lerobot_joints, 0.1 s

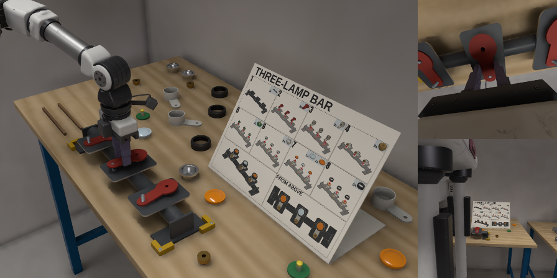R joints -58 106 98 133 83 73 -72, 589 -45 85, -1 0 -100, 0 -100 0, 29. Torso joints 683. Base. Camera 230 -893 711, 50 68 -54, 80 -60 -1
{"j1.pos": -57.8, "j2.pos": 106.5, "j3.pos": 98.4, "j4.pos": 132.8, "j5.pos": 82.7, "j6.pos": 72.8, "j7.pos": -72.4, "grip.pos": 26, "t1.pos": 683.1, "forward.pos": 0.0, "left.pos": 0.0, "turn_left.pos": 0.0}

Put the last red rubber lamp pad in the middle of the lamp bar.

{"j1.pos": -57.6, "j2.pos": 106.2, "j3.pos": 99.0, "j4.pos": 132.8, "j5.pos": 83.4, "j6.pos": 72.5, "j7.pos": -72.6, "grip.pos": 0, "t1.pos": 683.1, "forward.pos": 0.0, "left.pos": -0.1, "turn_left.pos": 0.0}
